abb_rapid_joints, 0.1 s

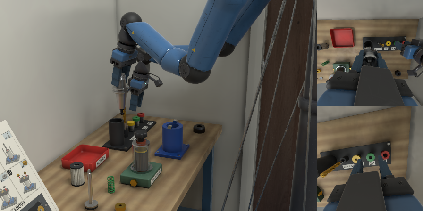R joints -10 25 60 0 -74 0, 620 -122 105, 19 3 -98, 17 -99 0, 47. L joints -19 20 97 -4 -101 14, 574 61 261, 27 -2 -96, -6 -100 0, 38. Torso joints 834. Camera -238 1269 645, 45 -84 -31, -88 -47 -1
T_ROB_R: MoveAbsJ [-9.9,25.2,60.4,-0.2,-74.2,0.4], vmax, fine, tool0;
T_ROB_R: g_MoveTo 46.7;
T_ROB_L: MoveAbsJ [-19.3,19.5,97.0,-4.4,-101.2,14.2], vmax, fine, tool0;
T_ROB_L: g_MoveTo 38.2;
Set_torso [834.4];

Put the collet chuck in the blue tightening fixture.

T_ROB_R: MoveAbsJ [-9.8,24.8,59.9,0.1,-72.9,-0.2], vmax, fine, tool0;
T_ROB_L: MoveAbsJ [-21.2,15.0,105.4,-2.5,-104.7,7.5], vmax, fine, tool0;
T_ROB_L: g_MoveTo 0.5;
